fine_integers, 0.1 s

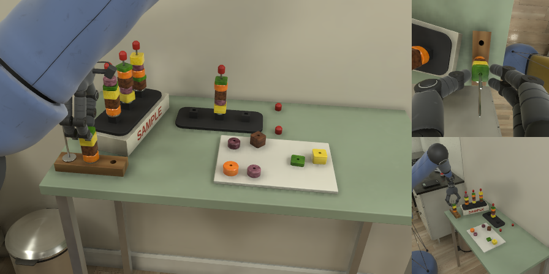R 527 -281 122, -2 1 -100, -99 10 2, 34, tips 0 -29 176, 15 27 178, -15 27 178. Base. Camera -336 -565 674, 83 0 -56, 1 -100 1
52734,-28098,12182,21027,-23235,-333,3355,0,-2896,17606,1517,2701,17778,-1517,2717,17758,0,0,0

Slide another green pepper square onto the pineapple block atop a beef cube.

52747,-28094,12166,21026,-23234,-335,3922,0,-3116,17608,1517,2970,17778,-1517,3005,17761,-3,-4,0
